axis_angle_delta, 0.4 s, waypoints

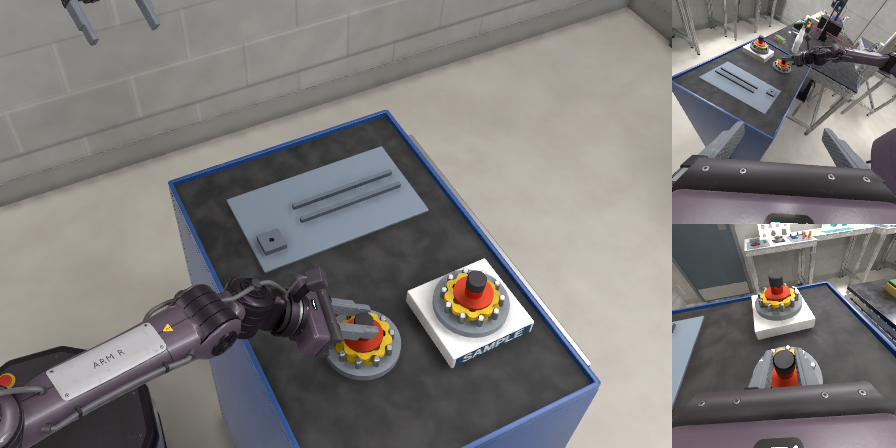R 634 -392 74, 84 -5 -53, -6 -100 0, 29. L 409 162 270, 24 -81 -54, -87 -43 26, 110. Base. Camera 375 -960 1055, 22 60 -77, 94 -34 1

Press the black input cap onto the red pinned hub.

right position: 0.0 0.1 -1.0; rotation: 0.15 0.71 0.69 1.5; gripper: 1.7
left position: 0.1 0.0 0.0
base: 0.0 0.0 0.0
